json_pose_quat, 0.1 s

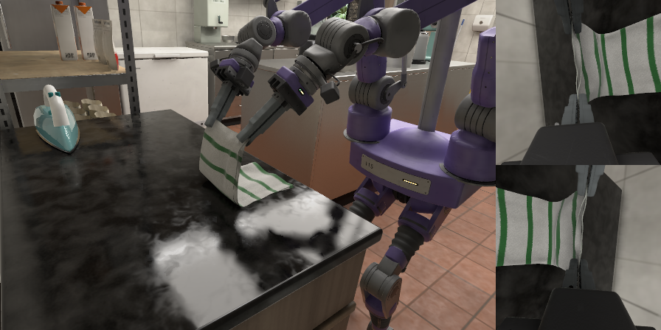R 595 -113 939, 64 26 -72, 74 0 67, 3. L 593 6 944, 64 -26 -72, -74 0 -67, 3. Camera 918 451 1140, -55 -73 -42, -81 58 4
{"right": {"position": [0.595, -0.113, 0.939], "rotation": [0.164, 0.622, 0.688, 0.336], "gripper": 0.003}, "left": {"position": [0.593, 0.006, 0.944], "rotation": [0.163, -0.620, 0.689, -0.337], "gripper": 0.003}}

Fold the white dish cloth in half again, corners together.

{"right": {"position": [0.582, -0.113, 0.937], "rotation": [0.169, 0.620, 0.685, 0.344], "gripper": 0.004}, "left": {"position": [0.579, 0.007, 0.942], "rotation": [0.173, -0.620, 0.686, -0.340], "gripper": 0.004}}
